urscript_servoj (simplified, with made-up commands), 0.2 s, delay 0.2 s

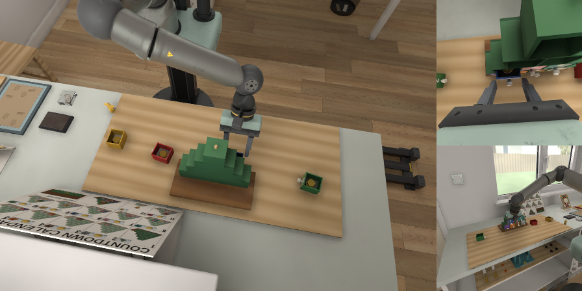R joints 1 64 71 106 -97 72 106, 495 367 93, 47 0 -88, 0 -100 0, 55. Torso joints 476. Base. Camera 855 366 819, -45 -7 -89, -18 98 2
servoj([0.0199, 1.1211, 1.2424, 1.8428, -1.7011, 1.2538, 1.8530])
rq_move(128)
set_torso([0.476])
set_base([0.000, 0.000, 0.0000])

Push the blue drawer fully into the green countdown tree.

servoj([0.0153, 1.1178, 1.2375, 1.8675, -1.7061, 1.2536, 1.8823])
